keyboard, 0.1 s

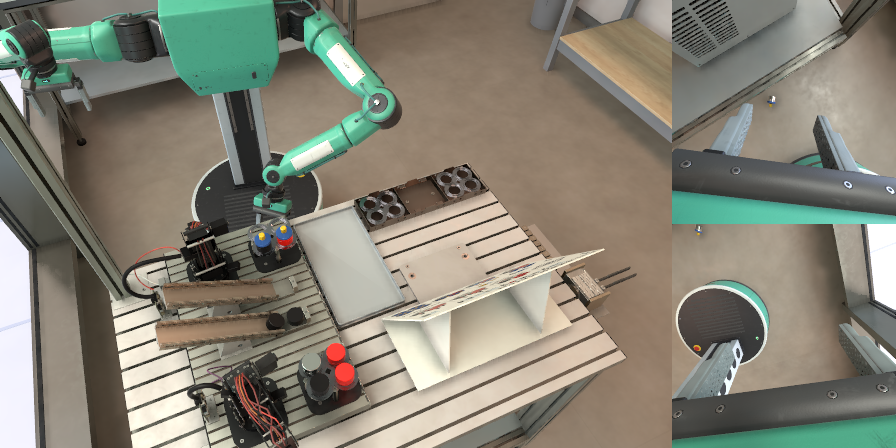R -748 867 1096, -1 100 1, -98 -1 -21, 110. L -231 1283 980, -15 88 -44, -94 1 34, 65. Base. Camera 1926, -1 78 62, 100 1 0

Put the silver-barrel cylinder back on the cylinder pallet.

B -13 0 0.0
